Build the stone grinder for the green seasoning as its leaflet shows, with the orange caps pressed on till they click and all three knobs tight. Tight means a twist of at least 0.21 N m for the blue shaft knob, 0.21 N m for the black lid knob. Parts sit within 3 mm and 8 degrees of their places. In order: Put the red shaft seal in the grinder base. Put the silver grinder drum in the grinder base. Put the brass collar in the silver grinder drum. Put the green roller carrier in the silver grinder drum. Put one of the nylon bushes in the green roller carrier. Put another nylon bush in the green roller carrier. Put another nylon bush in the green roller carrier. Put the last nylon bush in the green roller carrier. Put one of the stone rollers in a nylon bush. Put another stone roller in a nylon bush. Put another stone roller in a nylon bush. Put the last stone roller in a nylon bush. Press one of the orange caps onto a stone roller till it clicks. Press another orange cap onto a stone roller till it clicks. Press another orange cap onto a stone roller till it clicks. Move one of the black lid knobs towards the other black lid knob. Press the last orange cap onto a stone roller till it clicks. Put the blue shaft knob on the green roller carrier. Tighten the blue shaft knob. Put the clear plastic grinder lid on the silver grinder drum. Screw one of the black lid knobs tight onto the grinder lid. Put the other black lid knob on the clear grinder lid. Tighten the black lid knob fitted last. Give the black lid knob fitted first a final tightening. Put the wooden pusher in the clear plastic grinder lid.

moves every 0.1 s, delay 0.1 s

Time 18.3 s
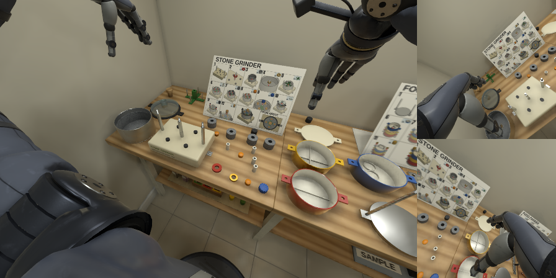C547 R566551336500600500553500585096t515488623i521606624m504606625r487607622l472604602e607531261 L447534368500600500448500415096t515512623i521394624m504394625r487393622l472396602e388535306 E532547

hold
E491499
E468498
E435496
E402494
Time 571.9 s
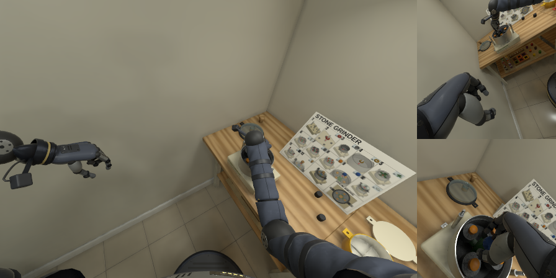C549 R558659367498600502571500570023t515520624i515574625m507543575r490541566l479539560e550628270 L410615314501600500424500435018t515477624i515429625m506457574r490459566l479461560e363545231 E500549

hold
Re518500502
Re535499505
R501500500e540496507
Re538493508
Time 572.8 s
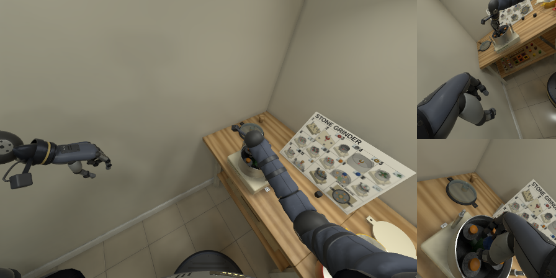C549 R558659367498600502571500570023t515520624i515574625m507543575r490541566l479539560e577623276 L410615314501600500424500435018t515477624i515429625m506457574r490459566l479461560e363545231 E500549

Re527483512
R501500500
Re506496503
hold
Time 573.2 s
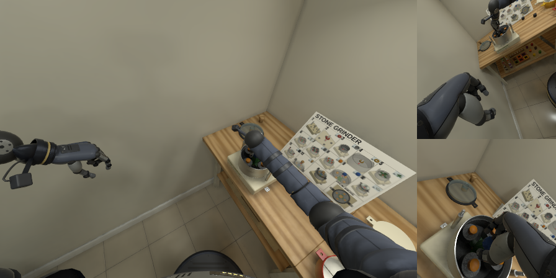C549 R558659366498600502571500570023t515520624i515574625m507543575r490541566l479539560e584618279 L410615314501600500424500435018t515477624i515429625m506457574r490459566l479461560e363545230 E500549

hold
hold
R501500500500497500500
R503500500500487500500
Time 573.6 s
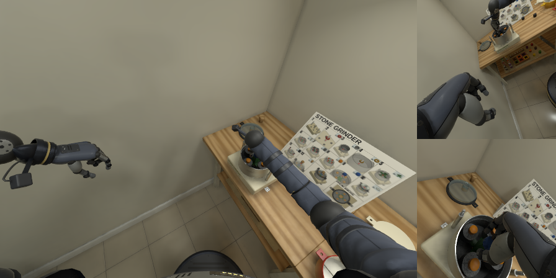C549 R558659367498600502571500571023t515520624i515574625m507543575r490541566l479539560e585618280 L410615314501600500424500435018t515477624i515429625m506457574r490459566l479461560e363545231 E500549

R504500500500477500500
R505500500500474500500
R504500500500473501500
R504500501500473501500
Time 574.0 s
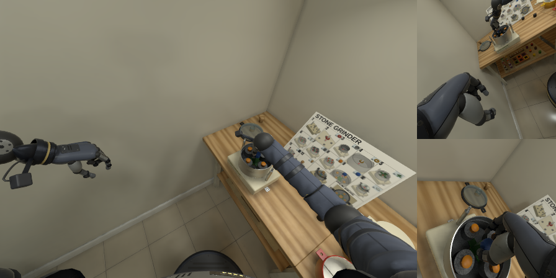C549 R559659367498600501544501590023t515520625i515574625m507543575r490541566l479539560e593616276 L410615315501600500424500435018t515477624i515429625m506457574r490459566l479461560e363545231 E500549

R503500501500474500500
R503499501501474500500
R504499501501474501500t496502499
R501500500500506500500
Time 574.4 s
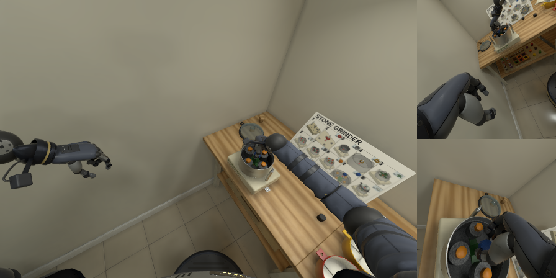C549 R560659366497600500506500600025t520519625i515574625m507543575r490541566l479539560e602612274 L411615315501600500424501435018t515477624i515429625m506457574r490459566l479461560e364545231 E500549

Rt492503499
Rt492504499
R502500501t494503500
hold
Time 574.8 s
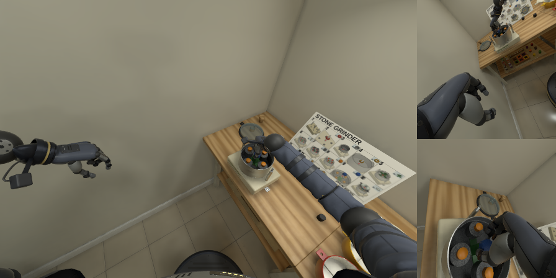C549 R559659366497600500516501599025t516519624i515574625m507543575r490541566l479539560e601613274 L411615315501600500424500435018t515477624i515429625m506457574r490459566l479461560e363545231 E500549

Rt495497500i500506500
R503500501500502500500t495492499i500510500
R502500501500503500500t495491499i500508500
R501500500500504500500t497493499
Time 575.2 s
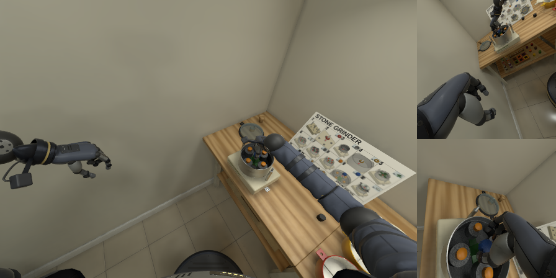C549 R560659367497600500518500598036t511512624i515582625m506543575r490541566l479539560e600613274 L410615315501600500424500435018t515477624i515429625m506457574r490459566l479461560e363545231 E500549

R500500499500504500500t502497500
R499500500500504500500t504500500
R499500500500504500500t504501501
R500500500500504500500
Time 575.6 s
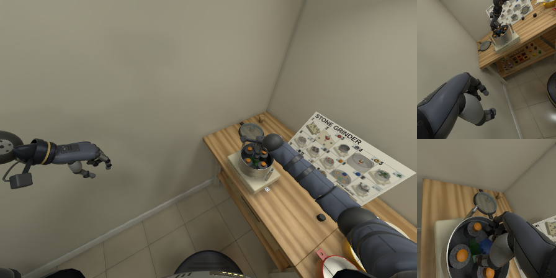C549 R560659367497600500523500597039t513509624i515583625m506543575r490541566l479539560e599614274 L410615315501600500424500435018t515477624i515429625m506457574r490459566l479461560e363545231 E500549

R500500500500504500500
R500500500500504500500
hold
hold
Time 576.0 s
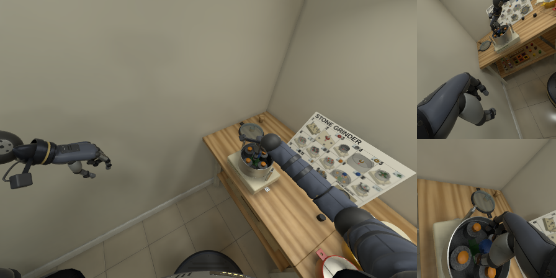C549 R559659367497600500529501596038t515510625i515583625m506543575r490541566l479539560e598614274 L410615314501600500424500435018t515477624i515429625m506457574r490459566l479461560e363545230 E500549

hold
hold
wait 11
R500500500500494500500
R501500500500482500500
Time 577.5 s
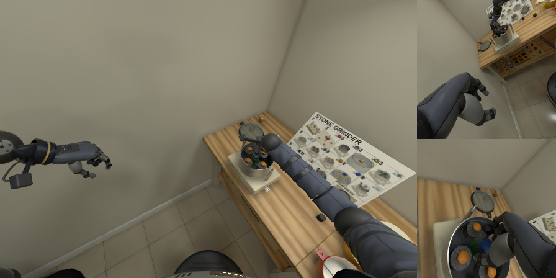C549 R559659367497600500526500597038t515510625i515583625m506543575r490541566l479539560e598614274 L410615314501600500424500435018t515477624i515429625m506457574r490459566l479461560e363545230 E500549

R502500500500474500500
R503500499500473501500
R502499500500476501500
R501499501500478501500
